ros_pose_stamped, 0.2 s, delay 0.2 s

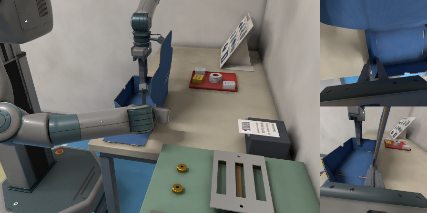R 618 -100 822, -2 91 -42, 100 1 -3, 3. L 510 109 832, 0 -1 -100, 0 -100 1, 20. Base. Camera 806 -909 1313, -19 85 -50, 98 21 -1
right_pose: {position: {x: 0.6177, y: -0.0995, z: 0.8220}, orientation: {x: -0.598, y: -0.592, z: -0.372, w: 0.391}}
right_gripper: {position: 0.0026}
left_pose: {position: {x: 0.5098, y: 0.1086, z: 0.8319}, orientation: {x: 1.000, y: 0.001, z: 0.000, w: 0.006}}
left_gripper: {position: 0.0202}
base: {forward: 0.0000, left: 0.0000, turn_left: 0.000}

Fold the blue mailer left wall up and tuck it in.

right_pose: {position: {x: 0.6178, y: -0.1000, z: 0.8209}, orientation: {x: -0.597, y: -0.594, z: -0.372, w: 0.391}}
right_gripper: {position: 0.0005}
left_pose: {position: {x: 0.5092, y: 0.1124, z: 0.8340}, orientation: {x: 1.000, y: 0.001, z: -0.002, w: 0.001}}
left_gripper: {position: 0.0127}
base: {forward: 0.0000, left: -0.0001, turn_left: 0.000}
